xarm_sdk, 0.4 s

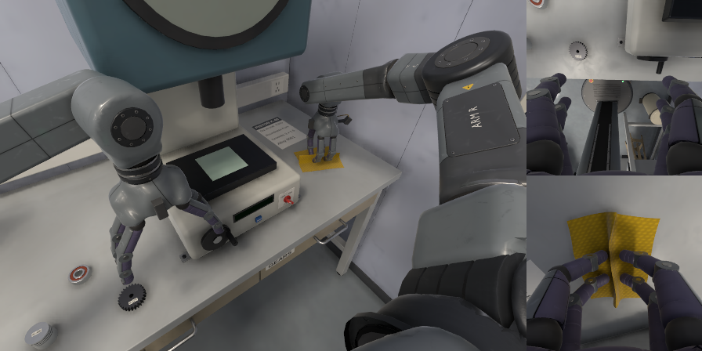R 628 -664 818, 0 0 -100, -91 40 0, 18, tips 22 -19 176, 22 18 176, -22 19 175, -22 -18 176. L 447 -68 993, 0 0 -100, 0 -100 0, 151, tips 22 88 176, 22 -88 176, -22 -88 176, -22 88 176. Camera 118 -48 1416, 60 -43 -67, -58 -82 0
right.set_servo_cartesian([627.7, -664.0, 817.9, -180.0, 0.0, -113.9])
right.set_gripper_position(99)
right.move_thumb(22.1, -19.1, 175.6)
right.move_index(22.1, 17.6, 175.7)
right.move_middle(-22.1, 18.6, 175.5)
right.move_ring(-22.1, -18.4, 175.5)
left.set_servo_cartesian([447.0, -68.5, 992.6, 180.0, 0.0, 0.0])
left.set_gripper_position(850)
left.move_thumb(22.1, 87.6, 175.9)
left.move_index(22.1, -87.6, 175.9)
left.move_middle(-22.1, -87.6, 175.9)
left.move_ring(-22.1, 87.7, 175.9)

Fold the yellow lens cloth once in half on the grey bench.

right.set_servo_cartesian([622.8, -662.2, 814.5, -180.1, 0.0, -114.0])
right.set_gripper_position(29)
right.move_thumb(22.1, -12.5, 175.5)
right.move_index(22.1, 10.7, 175.6)
right.move_middle(-22.1, 12.1, 175.4)
right.move_ring(-22.1, -12.0, 175.4)
left.set_servo_cartesian([447.4, -69.1, 992.4, 180.0, 0.0, 0.0])
